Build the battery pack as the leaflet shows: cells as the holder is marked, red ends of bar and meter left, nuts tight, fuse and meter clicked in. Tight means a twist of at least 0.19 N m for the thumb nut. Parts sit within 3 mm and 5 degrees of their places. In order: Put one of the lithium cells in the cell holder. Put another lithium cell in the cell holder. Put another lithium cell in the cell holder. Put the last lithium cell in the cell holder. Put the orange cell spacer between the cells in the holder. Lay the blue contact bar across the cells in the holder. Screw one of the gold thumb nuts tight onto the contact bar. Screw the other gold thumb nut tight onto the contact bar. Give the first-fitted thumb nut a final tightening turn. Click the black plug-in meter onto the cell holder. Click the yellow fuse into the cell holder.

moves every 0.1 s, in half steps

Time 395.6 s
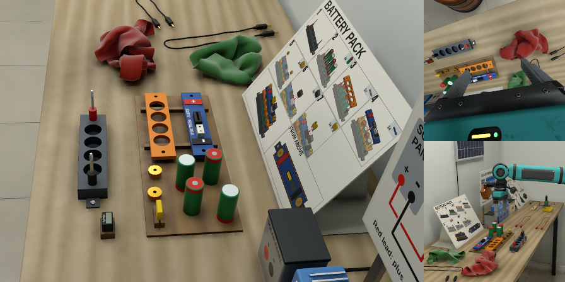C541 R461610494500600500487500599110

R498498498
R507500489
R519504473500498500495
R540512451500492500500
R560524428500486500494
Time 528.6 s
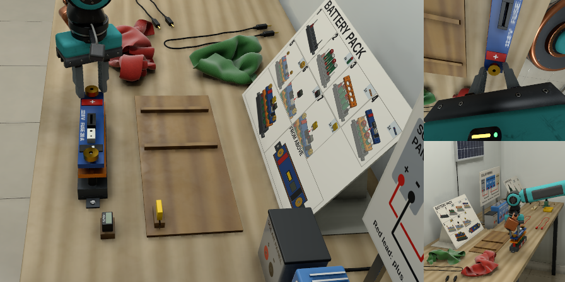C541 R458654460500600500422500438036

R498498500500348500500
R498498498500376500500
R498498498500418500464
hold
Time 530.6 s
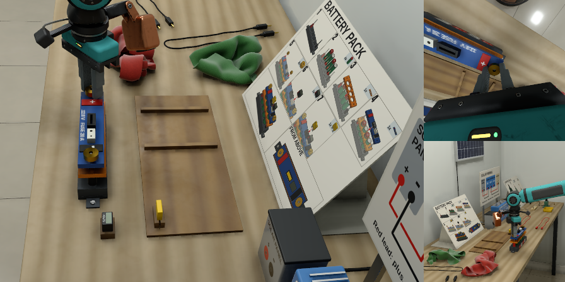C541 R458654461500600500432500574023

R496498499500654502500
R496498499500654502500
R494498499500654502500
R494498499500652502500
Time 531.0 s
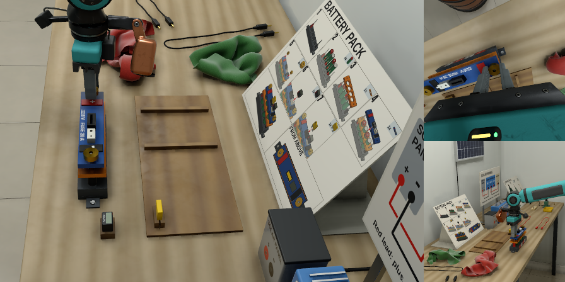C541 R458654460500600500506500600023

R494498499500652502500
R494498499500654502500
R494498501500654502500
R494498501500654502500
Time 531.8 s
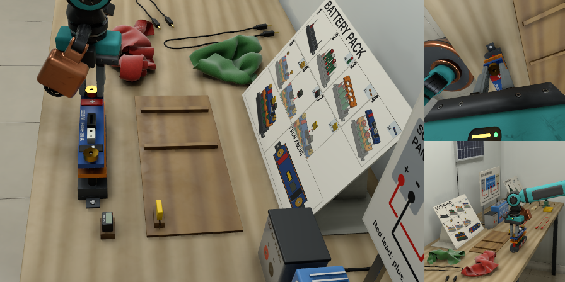C541 R458654460500600500599500490023

R496498500500654502500
R496498500500654502500
R496498500500636502500
R496498500500596502500
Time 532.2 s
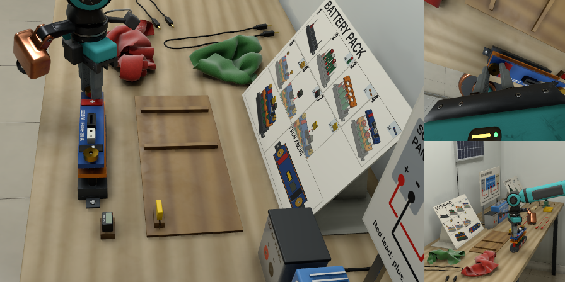C541 R457654460500600500564500423023

hold
hold
hold
hold
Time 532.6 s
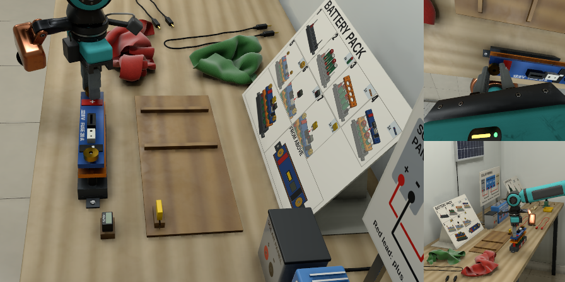C541 R457654460500600500551500414023

hold
R496498500500500500514
R496498500500498500513
hold
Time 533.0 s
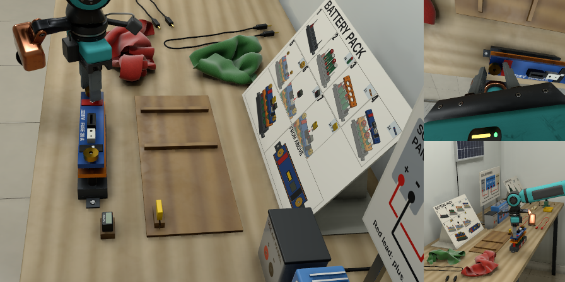C541 R457654461500600500551500414037

hold
R500496500500482500500
R498496500502442500500
R498496498502398500500
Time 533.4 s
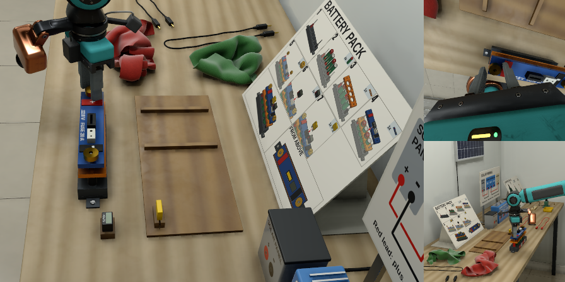C541 R457654461500600500563500423036

R498498498500368500500
R500498498500352500500
R500498498500348500500
R500498500500344500500
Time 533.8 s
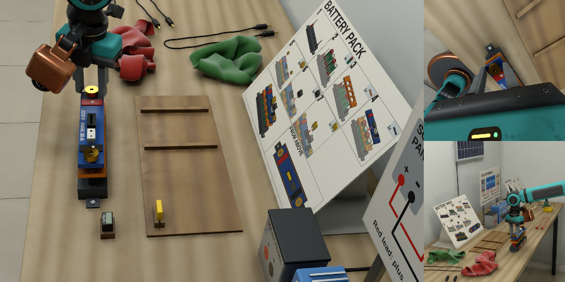C541 R457654460499600500599501487036

R500498498500344500500
R500498500500344500500
R500498498502344500500
R498498498502344500500
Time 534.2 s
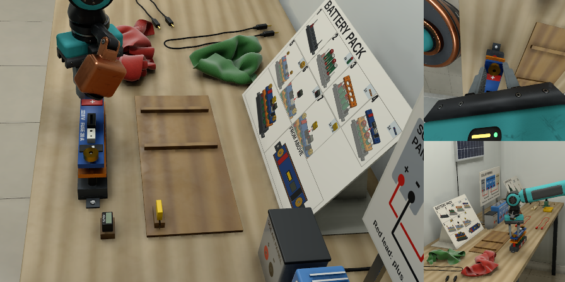C541 R458654460499600500577501564036

R498498498502344498500
R496496499502344498500
R498496498502344498500
R498496498502346500500
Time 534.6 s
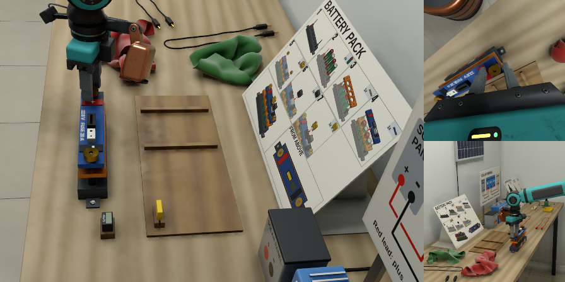C541 R457654460499600500506500600036

R498498498502346500500
R498498498502346500500
R498498500502344498500
R500498500502344498500
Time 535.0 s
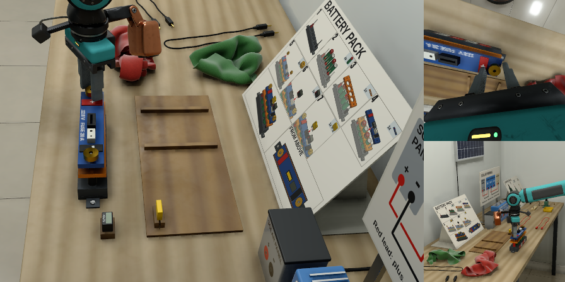C541 R457654460499600500432499573036

R500498500502344500500
R498498498500344500500
R498498498500344500500
R498498498500344500500
